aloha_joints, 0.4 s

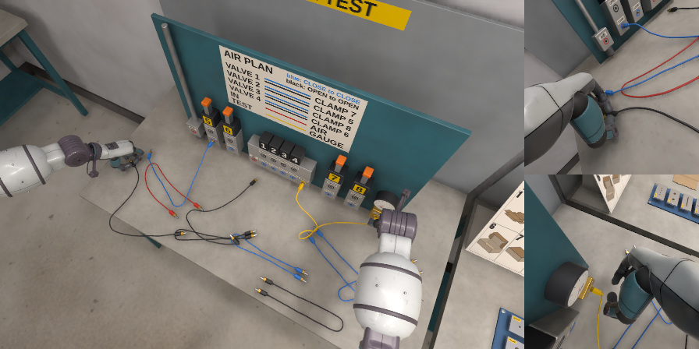R joints 111 48 -75 61 70 -82 110, 941 -480 905, 25 49 -83, 2 -87 -50, 9, tips 24 37 133, 26 79 136, 9 55 93. L joints 109 72 -94 94 81 -33 7, 781 461 801, 6 -3 -100, -95 32 -7, 0, tips 24 -43 132, 27 -70 135, 8 -56 79. Torso joints 379. Base. Camera 468 -347 1949, 40 25 -88, 49 -87 -3
[1.899, 1.253, -1.649, 1.634, 1.409, -0.582, 0.120, 0.00, 0.024, -0.043, 0.132, 0.027, -0.070, 0.135, 0.008, -0.056, 0.079, 1.930, 0.838, -1.303, 1.073, 1.225, -1.437, 1.913, 0.08, 0.024, 0.037, 0.133, 0.026, 0.079, 0.136, 0.009, 0.055, 0.093, 0.379, 0.000, 0.000, 0.000]

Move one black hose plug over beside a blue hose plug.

[1.894, 1.249, -1.654, 1.631, 1.402, -0.578, 0.123, 0.01, 0.024, -0.042, 0.132, 0.027, -0.071, 0.135, 0.008, -0.056, 0.079, 1.931, 0.836, -1.304, 1.069, 1.225, -1.438, 1.912, 0.08, 0.024, 0.037, 0.133, 0.026, 0.080, 0.135, 0.009, 0.055, 0.093, 0.379, 0.000, 0.000, 0.000]
